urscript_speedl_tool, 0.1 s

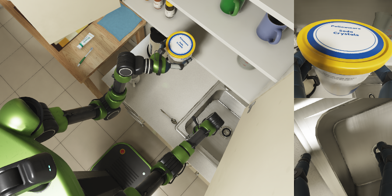R 219 1456 220, 2 100 9, 86 -6 51, 126, tips 0 -75 146, 12 74 147, -12 74 147. L 80 889 469, 75 26 61, 63 0 -77, 96, tips 0 56 145, 12 -57 147, -12 -56 147. Camera 1489, -6 96 29, 100 6 0

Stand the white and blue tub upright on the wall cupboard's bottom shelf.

speedl(in_tool([-0.001, 0.004, 0.003, 0.00, 0.00, 0.00]), a=5) # right
rq_move(0) # right
set_thumb([0.000, 0.000, 0.000]) # right
set_index([0.000, 0.000, 0.000]) # right
set_middle([0.000, 0.000, 0.000]) # right
speedl(in_tool([0.044, -0.025, 0.203, 0.00, 0.00, 0.00]), a=5) # left
rq_move(91) # left
set_thumb([0.000, 0.000, 0.000]) # left
set_index([0.000, 0.000, 0.000]) # left
set_middle([0.000, 0.000, 0.000]) # left
